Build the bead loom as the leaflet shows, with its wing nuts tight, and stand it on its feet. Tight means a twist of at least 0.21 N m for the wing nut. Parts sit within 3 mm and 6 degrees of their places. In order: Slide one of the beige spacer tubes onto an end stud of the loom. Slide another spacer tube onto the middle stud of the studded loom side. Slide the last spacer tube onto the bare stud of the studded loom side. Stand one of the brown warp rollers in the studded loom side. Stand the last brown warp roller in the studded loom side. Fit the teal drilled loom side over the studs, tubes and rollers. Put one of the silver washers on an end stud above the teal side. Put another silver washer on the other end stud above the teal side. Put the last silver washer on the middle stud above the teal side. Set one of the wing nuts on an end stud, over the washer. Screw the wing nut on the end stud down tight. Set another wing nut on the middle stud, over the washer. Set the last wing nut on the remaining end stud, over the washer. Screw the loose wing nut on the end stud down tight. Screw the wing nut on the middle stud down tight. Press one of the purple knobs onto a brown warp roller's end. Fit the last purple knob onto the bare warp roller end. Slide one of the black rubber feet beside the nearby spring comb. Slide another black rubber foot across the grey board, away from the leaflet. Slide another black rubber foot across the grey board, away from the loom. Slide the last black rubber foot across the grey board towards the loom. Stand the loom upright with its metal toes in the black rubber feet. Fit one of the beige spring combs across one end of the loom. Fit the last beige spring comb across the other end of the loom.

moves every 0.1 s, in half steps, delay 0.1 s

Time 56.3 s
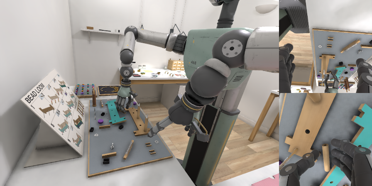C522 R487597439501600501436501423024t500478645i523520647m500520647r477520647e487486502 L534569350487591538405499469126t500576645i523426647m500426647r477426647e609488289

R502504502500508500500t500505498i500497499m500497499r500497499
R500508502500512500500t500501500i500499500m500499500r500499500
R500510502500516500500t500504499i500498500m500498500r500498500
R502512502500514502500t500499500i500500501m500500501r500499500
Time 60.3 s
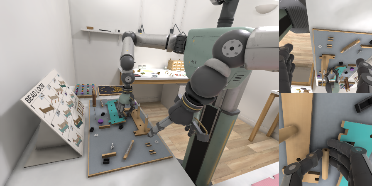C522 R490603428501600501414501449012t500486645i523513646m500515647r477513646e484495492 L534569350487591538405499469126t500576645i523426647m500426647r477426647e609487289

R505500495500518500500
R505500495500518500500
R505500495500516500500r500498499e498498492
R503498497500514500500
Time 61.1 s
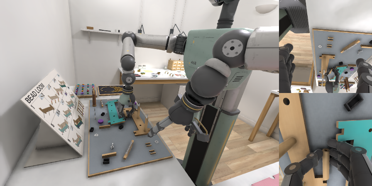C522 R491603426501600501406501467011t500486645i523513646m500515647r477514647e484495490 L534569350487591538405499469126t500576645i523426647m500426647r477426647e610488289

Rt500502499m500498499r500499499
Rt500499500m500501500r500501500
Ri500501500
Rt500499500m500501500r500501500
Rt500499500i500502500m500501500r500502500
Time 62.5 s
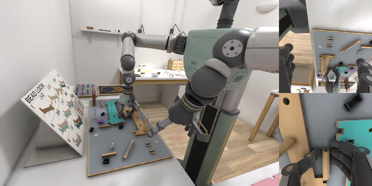C522 R491603426501600501406501467021t500481645i523518646m500519647r477519647e484496491 L534569350487591538405499469126t500576645i523426647m500426647r477426647e609488289

R497500515
R498500517
R498500517
R496500517
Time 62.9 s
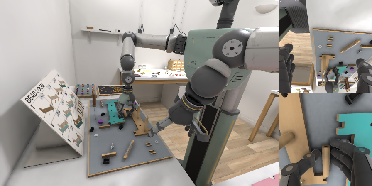C522 R490603429501600501406501467022t500480645i523518646m500519647r477519647e484496494 L534569350487591538405499469126t500576645i523426647m500426647r477426647e609488289

R495500515
R497502513
R498502511
Ri500500501
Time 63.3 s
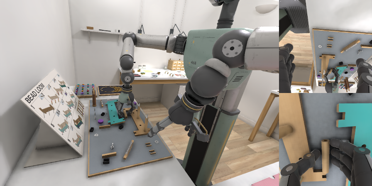C522 R489603432501600501406501467022t500480645i523518646m500519647r477519647e485496497 L534569350487591538405499469126t500576645i523426647m500426647r477426647e610488289

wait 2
Rt500504500i500498500m500496500r500497500
Rt500505500i500496500m500495500r500495500
Ri500495500m500494500
Rt500506500i500495500m500494500r500495500
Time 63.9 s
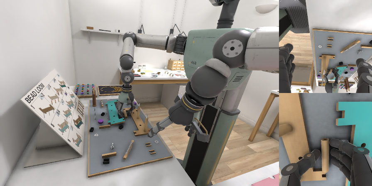C522 R489603432501600501406501467018t500481645i523516646m500517647r477516647e485496497 L534569350487591538405499469126t500576645i523426647m500426647r477426647e609488289

Rt500506499i500495500m500493499r500495500
Rt500501499i500498500m500493499r500495500
Rt500501499i500501500m500492499r500499500
R503504505t500502499i500499499m500499499r500498499
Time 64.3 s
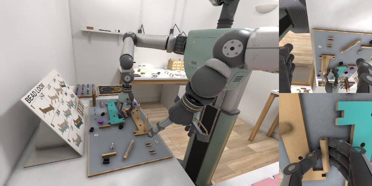C522 R488603432501600501406501467012t500483645i523513647m500513647r477513647e485496497 L534569350487591538405499469126t500576645i523426647m500426647r477426647e609488289

R503500505t500507498i500497499m500499499r500497499
R503496505t500508498i500496499m500498499r500496499
R503490503m500497499
R502486502i500496499
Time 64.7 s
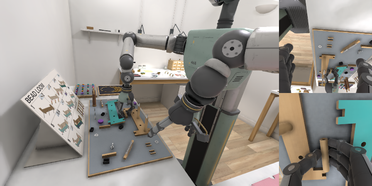C522 R489603433501600501406501467012t500484645i523513647m500513647r477513647e485496497 L534569350487591538405499469126t500576645i523426647m500426647r477426647e609488289

R502484502m500496499
R502484502
R500484500
R500484500
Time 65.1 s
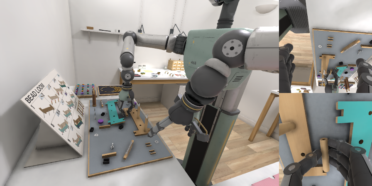C522 R489600433501600501406501467012t500484645i523513647m500513647r477513647e485494498 L534569350487591538405499469126t500576645i523426647m500426647r477426647e609488289

R500484500
R502486500
R502488502
Re500492498
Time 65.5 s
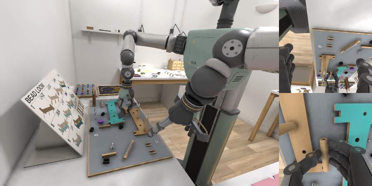C522 R489597432501600501406501467011t500484645i523513647m500513647r477513647e485492498 L534569350487591538405499469126t500576645i523426647m500426647r477426647e609488289

hold
hold
R502498500
hold
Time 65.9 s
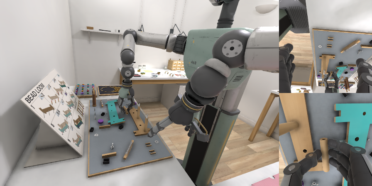C522 R489596433501600501406501467011t500484645i523513647m500513647r477513647e485491498 L534569350487591538405499469126t500576645i523426647m500426647r477426647e609488289

hold
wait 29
R502490502498502500500
R500480502496502499500
R498470502492500500500
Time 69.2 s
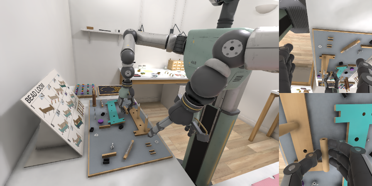C522 R489595432501600501406501467011t500484645i523513647m500513647r477513647e485491499 L534569350487591538405499469126t500576645i523426647m500426647r477426647e609488289

R498462502491500498500
R500458500489500496500
R498456500489500496500
R498458502487502497500
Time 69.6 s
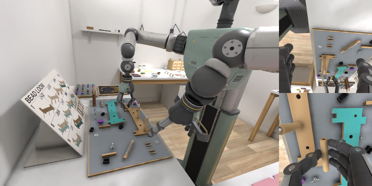C522 R488587432503600493405500467011t500484645i523513647m500513647r477513647e488488508 L534569350487591538405499469126t500576645i523426647m500426647r477426647e609488289

R498462502485502497500e517488539
R499466504483502496500
R499472506480502494500
R500474508476502493500
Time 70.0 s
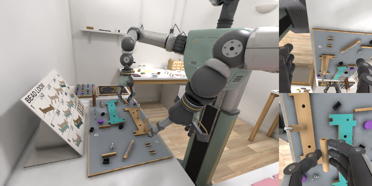C522 R488579432506598481405499469011t500484645i523513647m500513647r477513647e493487519 L534569350487591538405499469126t500576645i523426647m500426647r477426647e609488289

R500476510476502493500
R502474510474502493500
R502474510474502493500
R502474510474502493500
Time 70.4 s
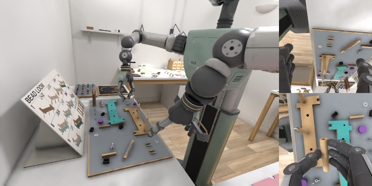C522 R488573434510592463404498470011t500484645i523513647m500513647r477513647e501491533 L534569350487591538405499469126t500576645i523426647m500426647r477426647e609488289

R502476508476500495500
R502478508476502495500i500496498m500498499r500495498
R502482510476502493500
R505486513476502493500
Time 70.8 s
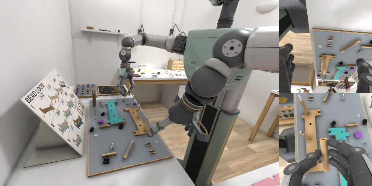C522 R488569435513585449404497472011t500484645i523513647m500513647r477513647e507493540 L534569350487591538405499469126t500576645i523426647m500426647r477426647e609488289

R506490517474502493500
R508492519474502493500
R508494519474502493500
R508494519476502493500
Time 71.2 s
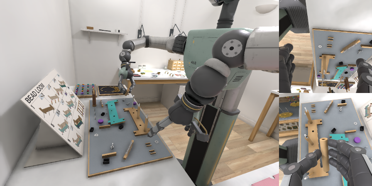C522 R489566438516572432403497474012t500484646i523513646m500513647r477512647e519498551 L534569350487591538405499469126t500576645i523426647m500426647r477426647e609488289

R508494519476502493500
R508494519476502493500
R509496521474502493500
R508494519474502495500
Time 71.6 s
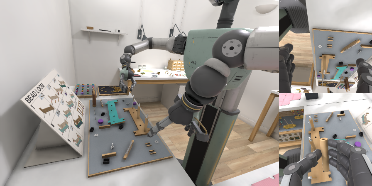C522 R490564442518557420403498476012t500484646i523513646m500513647r477512647e528500557 L534569350487591538405499469126t500576645i523426647m500426647r477426647e609488289

R510494516476502495500
R510494516476502493500
R508496519474502493500
R508494517474502493500
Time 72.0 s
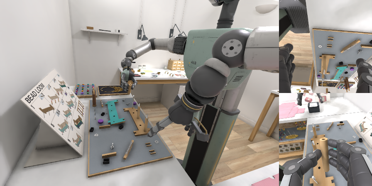C522 R492563446519540411403498478012t500484646i523513646m500513647r477512647e533501559 L534569350487591538405499469126t500576645i523426647m500426647r477426647e609488289

R508496517476502493500
R510496516476502493500
R510496516476502495500
R510500516478502495500
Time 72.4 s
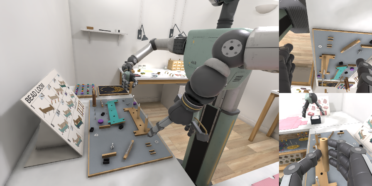C522 R493562449520522405402499480012t500484646i523513646m500513647r477512647e535501560 L534569350487591538405499469126t500576645i523426647m500426647r477426647e609488289

R512504516483502496500
R516508515485502497500
R518510515487500497500
R515510513487500497500
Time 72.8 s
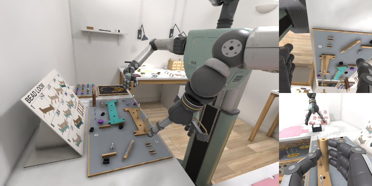C522 R495563453519509402402499481012t500484646i523513646m500513647r477512647e534502560 L534569350487591538405499469126t500576645i523426647m500426647r477426647e609488289

R515508511487500497500
R512508510491502498500
R510506508494502499500e486498493
R509502504
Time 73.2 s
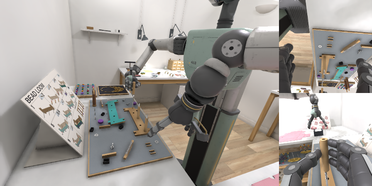C522 R497565455519502402402500481012t500484646i523513646m500513647r477512647e533503559 L534569350487592538405499469126t500576645i523426647m500426647r477426647e609488289

hold
hold
hold
hold
hold
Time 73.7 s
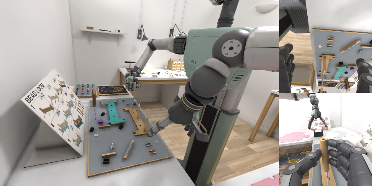C522 R498565456518500402402499482012t500484646i523513646m500513647r477512647e532502558 L534569350487592538405499469126t500576645i523426647m500426647r477426647e609487289

R502498500
R500500500
R500500498502500500500
R501500496
R502500498502500502500
hold
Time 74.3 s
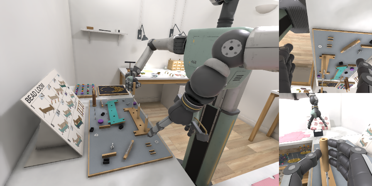C522 R498566455518501402402500482012t500484646i523513646m500513647r477512647e531502558 L534569350487592538405499469126t500576645i523426647m500426647r477426647e609487289

R500498500
hold
hold
hold
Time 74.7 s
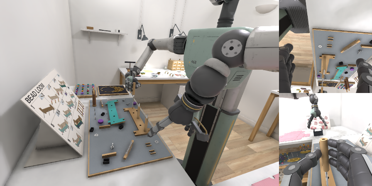C522 R497566455518502402402499482012t500484646i523513646m500513647r477512647e531502558 L534569350487592538405499469126t500576645i523426647m500426647r477426647e609487289

R504498499
R503498497
hold
R502500500
R502502500
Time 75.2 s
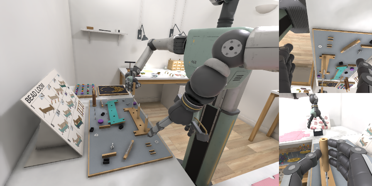C522 R497566455518502402402499482012t500484646i523513646m500513647r477512647e531502558 L534569350487591538405499469126t500576645i523426647m500426647r477426647e609487289

R502504500
R502504500
R502506500
R502506500
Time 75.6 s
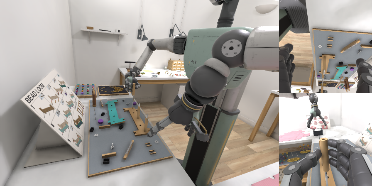C522 R497567455518502402402499482012t500484646i523513646m500513647r477512647e530503558 L534569350487592538405499469126t500576645i523426647m500426647r477426647e609487289

R502506500
R502506500
R504508499
R502508500
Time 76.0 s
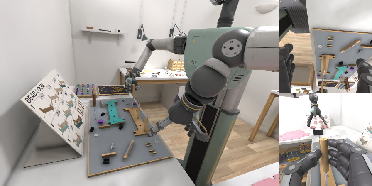C522 R497569455518502402402499482012t500484646i523513646m500513647r477512647e529503557 L534569350487592538405499469126t500576645i523426647m500426647r477426647e609487289

R502508500
R502510500
R502510500
R504506499
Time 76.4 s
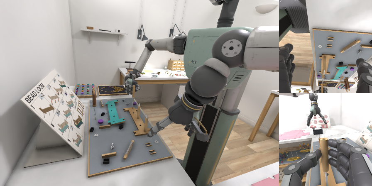C522 R497571455518502402402499482012t500484646i523513646m500513647r477512647e526504555 L534569350487592538405499469126t500576645i523426647m500426647r477426647e609487289

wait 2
R502498500
hold
R502502500
R502508500
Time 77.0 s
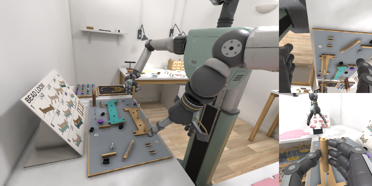C522 R497572455518502402402499482012t500484646i523513646m500513647r477512647e526504555 L534569350487592538405499469126t500576645i523426647m500426647r477426647e609487289

R502514502
R504518501
R504520501
R502522502e487516488
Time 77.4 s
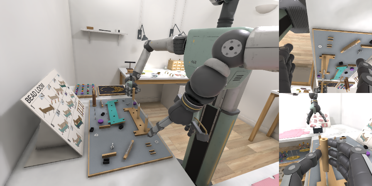C522 R498576455518502402402499482012t500484646i523513646m500513647r477512647e523506553 L534569350487592538405499469126t500576645i523426647m500426647r477426647e609487289

R502522500e490518490
R504522499
R504522499
R502522500
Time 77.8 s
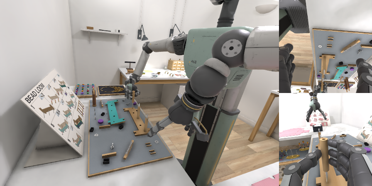C522 R498581455518502402402499482012t500484646i523513646m500513647r477512647e521509551 L534569350487592538405499469126t500576645i523426647m500426647r477426647e609487289

R504516499
R504508499
hold
hold
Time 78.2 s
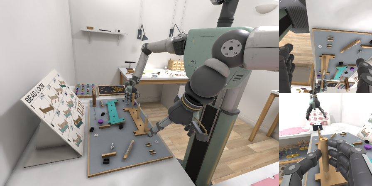C522 R498584455518502402402499482012t500484646i523513646m500513647r477512647e519511549 L534569350487592538405499469126t500576645i523426647m500426647r477426647e609487289

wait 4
R504500499
hold
hold
hold
Rt500504499i500498500m500499500r500498500
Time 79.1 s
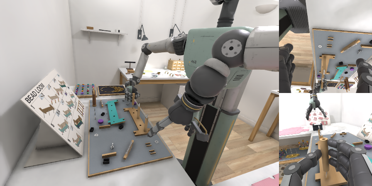C522 R498584455518502402402499482012t500484646i523513646m500513647r477512647e519512549 L534569350487592538405499469126t500576645i523426647m500426647r477426647e609487289

Rt500499500i500499500m500499500r500499500
Ri500501500m500501500r500501500
Rt500499500
Rt500499500i500502500m500502500r500501500
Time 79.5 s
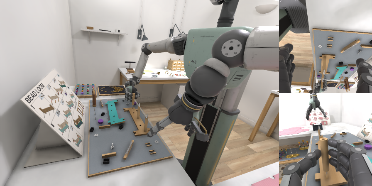C522 R498584455518502402402499482014t500482646i523514646m500514647r477513647e519512549 L534569350487592538405499469126t500576645i523426647m500426647r477426647e609487289

Rt500499500r500502500
Rt500495500i500505500m500505500r500505500
Rt500493500i500508500m500508500r500509500
Rt500492499i500510500m500509499r500510499
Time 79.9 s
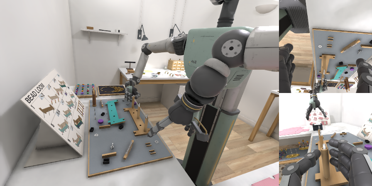C522 R498584455518502402402499482022t500479646i523518647m500518647r477518647e519512549 L534569350487591538405499469126t500576645i523426647m500426647r477426647e609487289

Ri500507500
Rt500497499m500504500
Rr500502500
hold
R502498500
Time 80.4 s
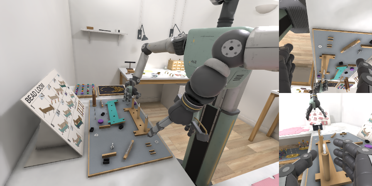C522 R498584455518502402402499482034t500473645i523525647m500525647r477525646e519512549 L534569350487592538405499469126t500576645i523426647m500426647r477426647e609487289

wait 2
R500496510e510500508
R499494523
R496492536502498502500
R490490539503498503500
